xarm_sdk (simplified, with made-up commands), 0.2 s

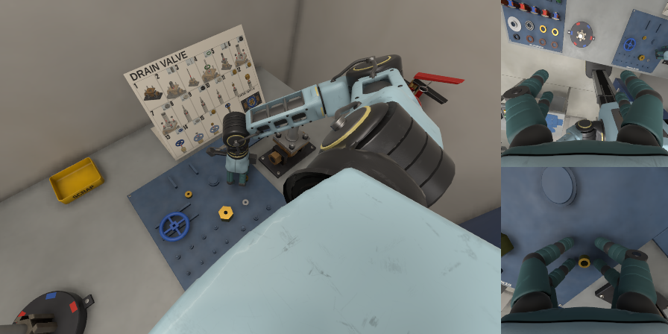R 352 -330 17, 0 0 -100, 47 -88 0, 28, tips 19 -22 131, 19 22 131, -19 22 131, -19 -22 131. L 394 240 580, 0 0 -100, 0 -100 0, 100, tips 19 58 131, 19 -58 131, -19 -58 131, -19 58 131. Base. Head -52 58. Camera 96 -55 668, 32 -42 -85, -79 -61 0
right.set_servo_cartesian([352.4, -329.7, 17.3, -179.9, 0.0, 27.9])
right.set_gripper_position(212)
right.move_thumb(18.6, -22.1, 130.5)
right.move_index(18.6, 21.9, 130.7)
right.move_middle(-18.6, 21.8, 130.9)
right.move_ring(-18.6, -22.1, 131.4)
left.set_servo_cartesian([394.1, 239.7, 580.3, -180.0, 0.1, 0.1])
left.set_gripper_position(761)
left.move_thumb(18.6, 58.0, 130.9)
left.move_index(18.6, -58.2, 130.9)
left.move_middle(-18.6, -58.2, 130.9)
left.move_ring(-18.6, 58.0, 130.8)
base.move(0.0, 0.0, 0.0)
head.move(-52.2, 57.9)

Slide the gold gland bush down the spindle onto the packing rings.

right.set_servo_cartesian([352.8, -329.2, 15.6, -180.0, -0.2, 28.0])
right.set_gripper_position(211)
right.move_middle(-18.6, 21.4, 131.1)
right.move_ring(-18.6, -21.6, 131.0)
left.set_servo_cartesian([393.8, 239.8, 580.3, -180.0, 0.1, 0.0])
left.set_gripper_position(758)
left.move_thumb(18.6, 58.2, 130.8)
left.move_index(18.6, -57.8, 130.8)
left.move_middle(-18.6, -57.8, 130.8)
left.move_ring(-18.6, 57.6, 130.7)
